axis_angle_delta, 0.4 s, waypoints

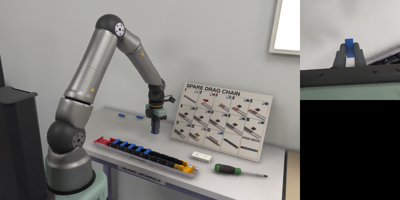R 508 -77 74, 0 0 -100, -47 -88 0, 15. Base. Camera -469 -567 603, 83 45 -32, 48 -88 2

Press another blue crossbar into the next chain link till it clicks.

position: -8.4 -4.6 -0.5; rotation: 0.02 0.00 1.00 22.8; gripper: 0.0
base: 0.0 0.0 0.0
